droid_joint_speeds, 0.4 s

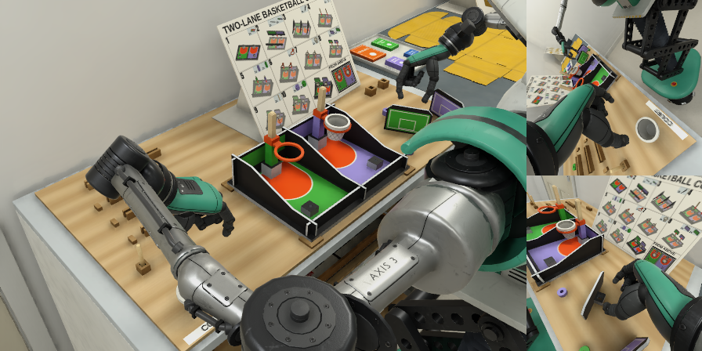R joints 54 94 -60 105 129 -50 -24, 424 -334 93, -21 40 -89, 89 45 0, 27, tips 15 17 124, 15 76 125, 7 44 74, -10 40 66, -21 39 60. L joints 85 95 -79 105 129 -86 -97, 360 386 136, 12 -3 -99, 21 98 0, 50, tips 15 -2 124, 15 -91 126, 6 -43 74, -10 -40 66, -22 -39 60. Torso joints 257. Base. Camera -109 700 707, 57 -54 -62, -69 -72 0

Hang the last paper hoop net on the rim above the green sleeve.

[0.00, 0.00, 0.00, 0.00, 0.00, 0.00, 0.00, 0.71, 0.000, 0.000, 0.000, 0.000, 0.000, 0.000, 0.000, 0.000, 0.000, 0.000, 0.000, 0.000, 0.000, 0.000, 0.000, -0.14, 0.06, -0.14, -0.15, 0.01, 0.13, -0.29, 0.48, 0.000, 0.000, 0.000, 0.000, 0.000, 0.000, 0.000, 0.000, 0.000, 0.000, 0.000, 0.000, 0.000, 0.000, 0.000, 0.000, 0.000, 0.000, 0.000]
